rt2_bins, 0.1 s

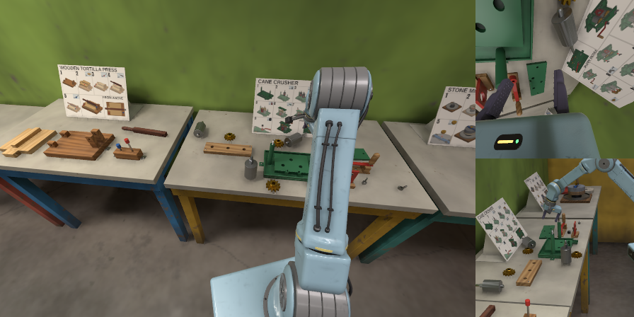R 634 -289 189, 38 -18 -91, 92 14 35, 72. Base. Camera 19 166 695, 69 -16 -71, -22 -97 0

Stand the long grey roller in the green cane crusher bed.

0 129 127 128 122 133 151 0 128 128 128
